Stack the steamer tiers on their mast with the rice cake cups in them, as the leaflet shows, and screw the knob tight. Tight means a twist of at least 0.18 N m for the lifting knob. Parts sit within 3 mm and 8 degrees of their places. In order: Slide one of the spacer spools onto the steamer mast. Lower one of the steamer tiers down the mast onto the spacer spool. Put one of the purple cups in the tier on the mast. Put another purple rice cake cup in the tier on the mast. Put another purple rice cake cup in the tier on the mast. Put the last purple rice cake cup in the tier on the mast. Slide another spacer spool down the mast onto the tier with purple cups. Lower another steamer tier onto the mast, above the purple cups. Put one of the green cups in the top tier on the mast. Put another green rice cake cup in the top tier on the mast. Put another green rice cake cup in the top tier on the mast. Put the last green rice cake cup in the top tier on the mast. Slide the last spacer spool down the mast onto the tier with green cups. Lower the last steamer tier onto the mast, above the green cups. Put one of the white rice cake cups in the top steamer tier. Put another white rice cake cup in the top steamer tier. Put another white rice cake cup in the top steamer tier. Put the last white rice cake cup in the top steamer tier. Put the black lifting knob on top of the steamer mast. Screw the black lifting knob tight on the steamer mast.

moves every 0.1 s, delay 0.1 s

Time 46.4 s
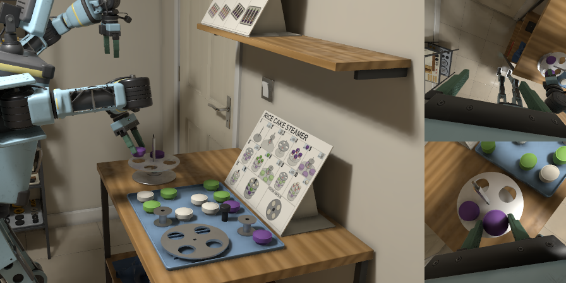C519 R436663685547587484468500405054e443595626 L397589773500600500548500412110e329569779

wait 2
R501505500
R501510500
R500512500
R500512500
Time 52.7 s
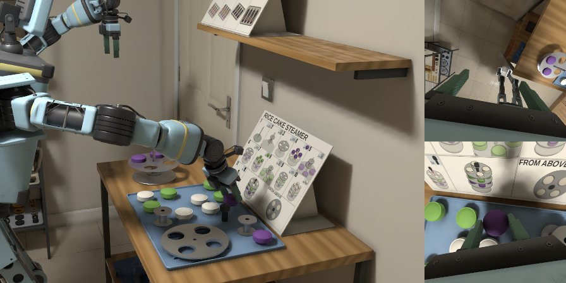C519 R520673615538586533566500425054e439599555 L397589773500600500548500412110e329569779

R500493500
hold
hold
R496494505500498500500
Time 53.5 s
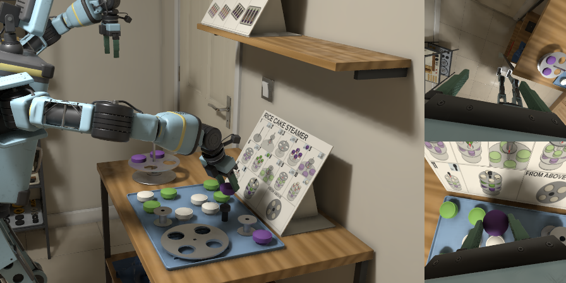C519 R515667621535587536573500431054e439597554 L397589773500600500548500412110e329569779

R469494540500483501500e504496507
R468495540500483501500e505493510
R468495539500482500500
R469493539501482500500
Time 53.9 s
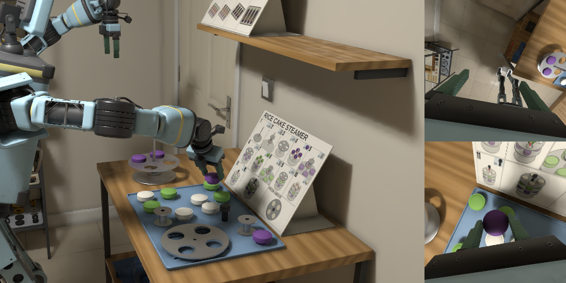C519 R503665636525587542586500449054e440595557 L397590773500600500548500412110e329570779

R469496538501482501500
R469496538500483500500
R469496538500483500500
R468496538500482500500e508497522
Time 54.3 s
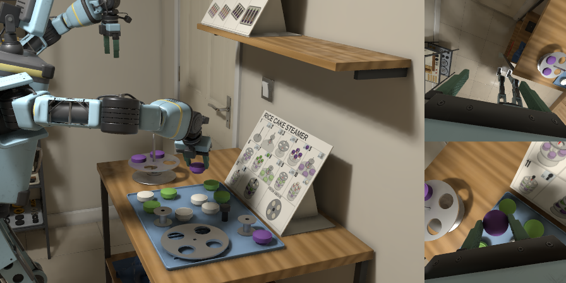C519 R488662655512587548597500476054e444595565 L397589773500600500548500412110e329569779

R468496538500482501500e508497524
R468496539500483501500e508498526
R468498538500483500500e507501527
R471499535501485500500e506501526
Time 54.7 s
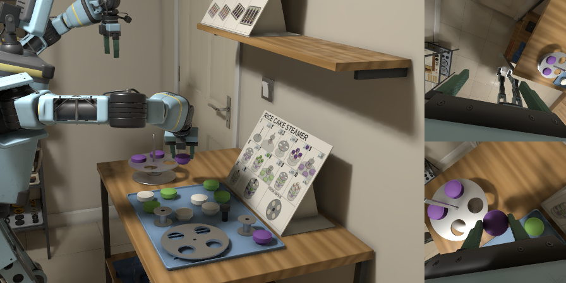C519 R476661669500587550600500499054e447594573 L397590773500600500548500412110e329570779

R475500530501487500500
R483506520500491500500
R491507512500495500500
R496505505
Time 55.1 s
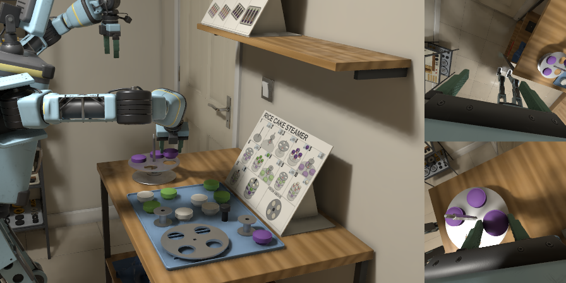C519 R465662683490587549598500519054e449595584 L397589773500600500548500412110e329569779

hold
R500500500
hold
hold
hold
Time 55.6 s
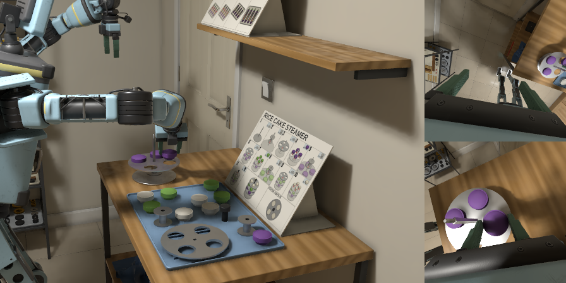C519 R464663684490587549598500520054e449596585 L397589773500600500548500412110e329570779

R500507499
R501514499
R501517499
R501514500
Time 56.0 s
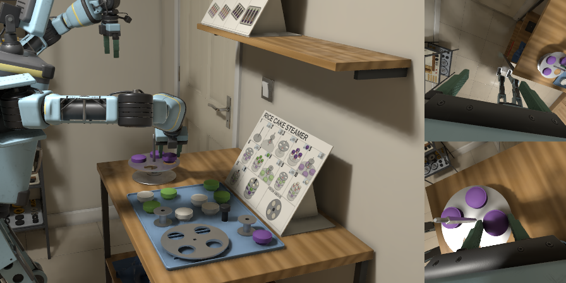C519 R465667683490587549598500520054e449597585 L397590773500600500548500412110e329570779

R500509500
hold
hold
hold
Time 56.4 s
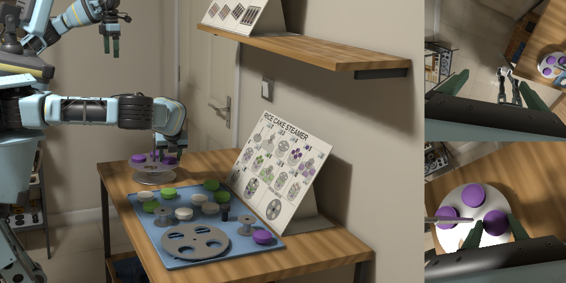C519 R465670683490587549598500520054e449599585 L397589773500600500548500412110e329569779

R500501500500500500515
hold
R500500500
hold
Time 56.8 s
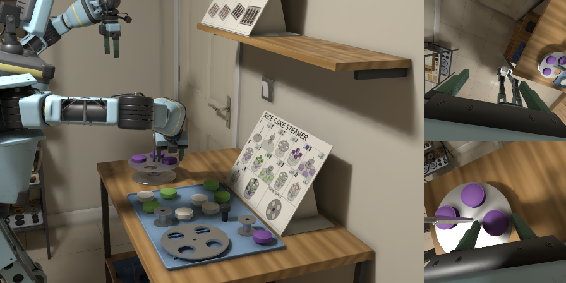C519 R465670683490587549598500520069e449599586 L397590773500600500548500412110e329570779

R500498500
R500490500
R502482498500501500500
R509480487500506500500
R517485475500512500500
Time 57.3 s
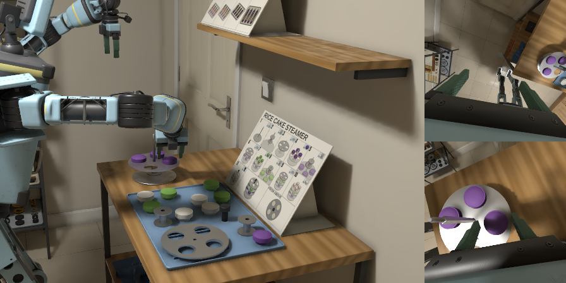C519 R465666683490587549598500519069e449597585 L397589773500600500548500412110e329570779

R523492467500516500500
R525499465500518500500e493493472
R525502464500519500500e492494474
R525503464500519500500e491496474
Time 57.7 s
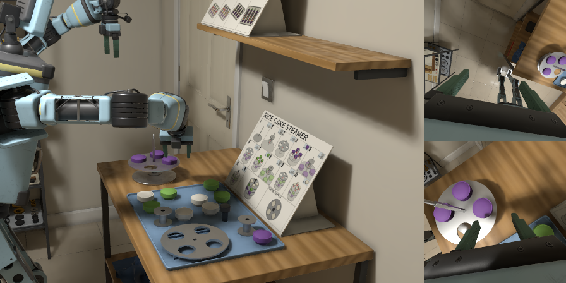C519 R474662670501587550600500497069e446594573 L397589773500600500548500412110e329570779

R525503464500519500500
R524504465500519500500
R524502465499518500500
R524502465499518500500
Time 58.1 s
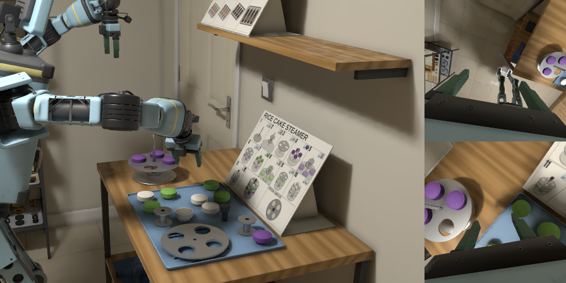C519 R486663653517586547594500466069e442593560 L397590773500600500548500412110e329569779

R524502465500519500500
R524502465500519500500
R524502465500519500500e494498489
R523502466500519500500
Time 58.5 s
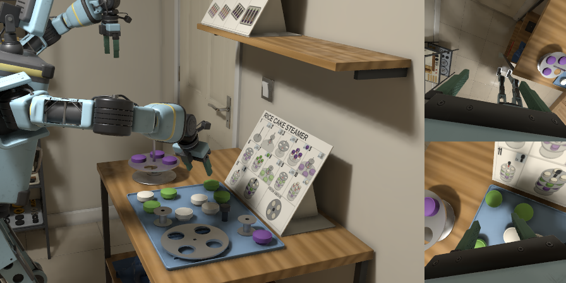C519 R495664639528587542583500444069e439594555 L397589773500600500548500412110e329569779

R523502465499518500500
R523503464499518500500
R523503465500519500500
R523503465500519499500
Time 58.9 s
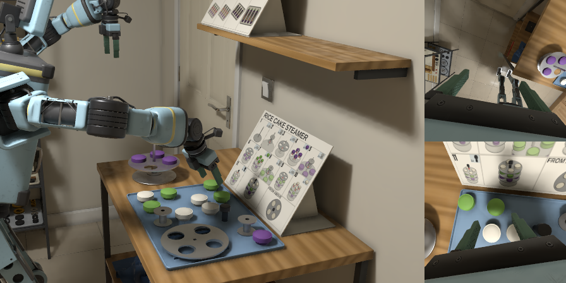C519 R506665622539587531562500421069e436595550 L397589773500600500548500412110e329569779

R523503464499519499500
R522504464499519500500e499499499
R522503465500519500500e500499500
R523502465500518500500e500499501
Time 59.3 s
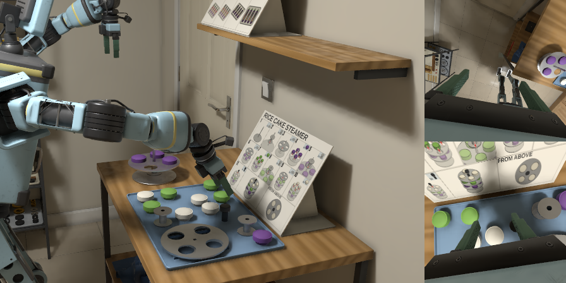C519 R515667609545587520540500408069e435595548 L397589773500600500548500412110e329569779

R522504463500518500500
R523502464500519499500
R522504463499519500500
R522503463499519500500
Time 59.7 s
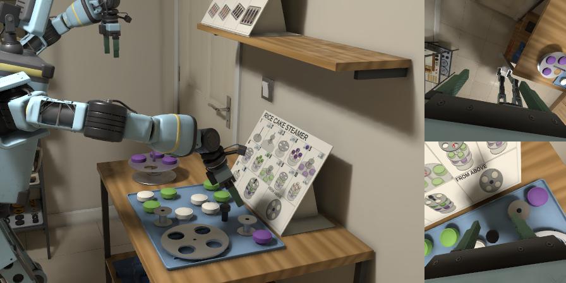C519 R526668591550587505510500400069e437596550 L397589773500600500548500412110e329569779

R522504462500519500500
R522505462500518500500
R521505464500517500500
R518506470499515499500
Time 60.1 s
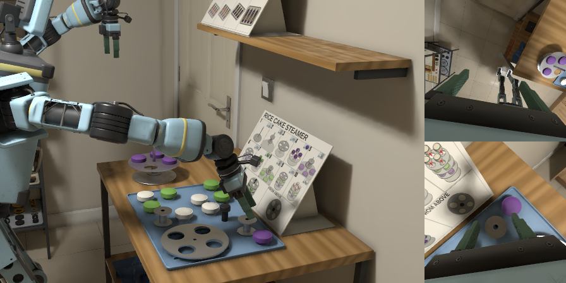C519 R535670576549587493485500401069e439598554 L397589773500600500548500412110e329569779

R513510478499510499500
R508511487500506500500
R504507494500503500500
hold
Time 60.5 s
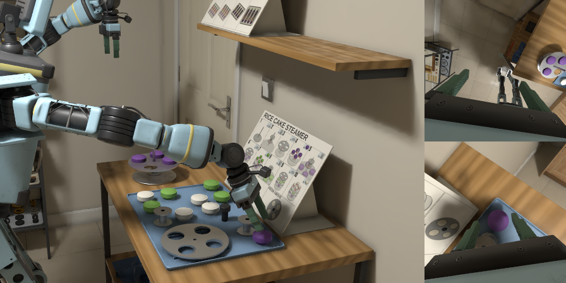C519 R540674566547587485469500405069e442602560 L397589773500600500548500412110e329569779

hold
hold
R500500499
hold
hold
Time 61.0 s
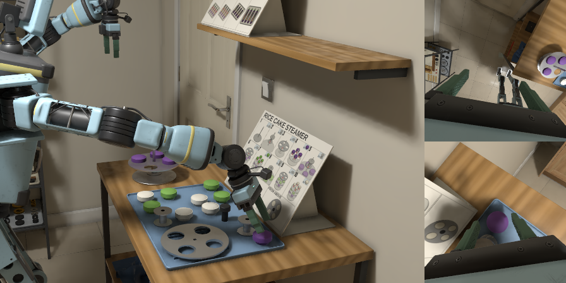C519 R541674566547587484469500405069e442603561 L397589773500600500548500412110e329569779

hold
R500508500
R500515499
R500518499
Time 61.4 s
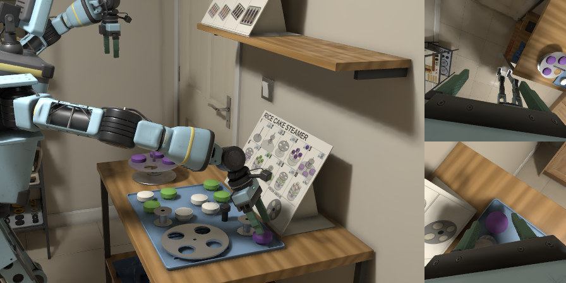C519 R541676566547587484469500405069e442603561 L397589773500600500548500412110e329569779

R500515499
R500509500
R500503501
hold
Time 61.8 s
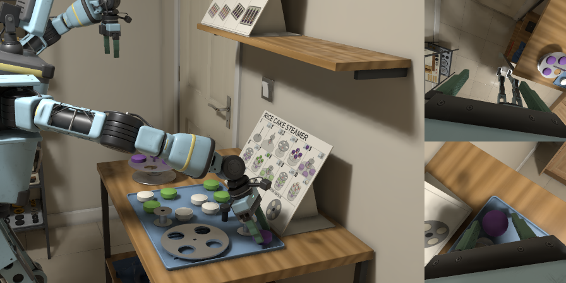C519 R541682566547587484469500405069e443607563 L397589773500600500548500412110e329569779

R500500500500500500481
hold
hold
hold
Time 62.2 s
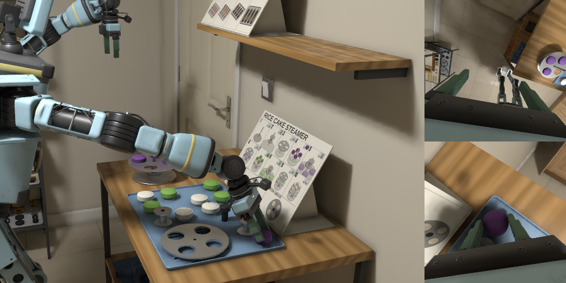C519 R541682566547587484469500405054e443607563 L397589773500600500548500412110e329569779

R500499499
R500494500
R500487500e500489498
R500481500e499486496
R500477500
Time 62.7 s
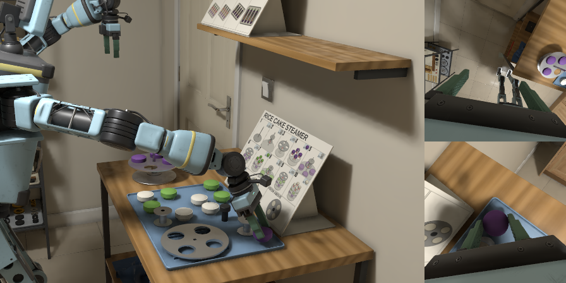C519 R541678566548587484469500405054e443605563 L397589773500600500548500412110e329569779

R499481500
R500486500
R500493500
hold
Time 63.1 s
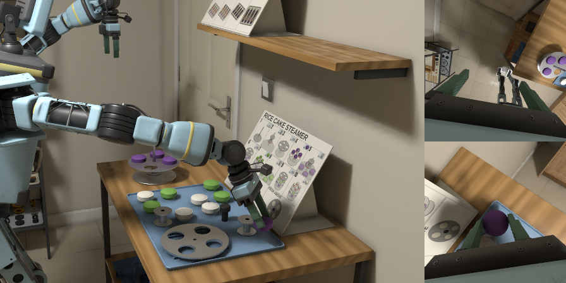C519 R541670566548587484469500405054e442601560 L397589773500600500548500412110e329569779

hold
hold
R495494506
R489489513500498500500
R480487523500497500500e490491481
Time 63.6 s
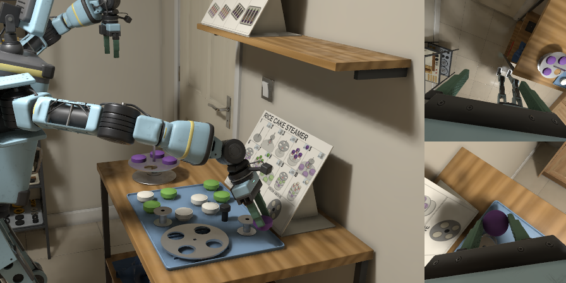C519 R540670567547587484469500405054e442599559 L397590773500600500548500412110e329569779

R472490532500496500500
R467491538500495500500
R464493541500494501500
R464495543500494501500
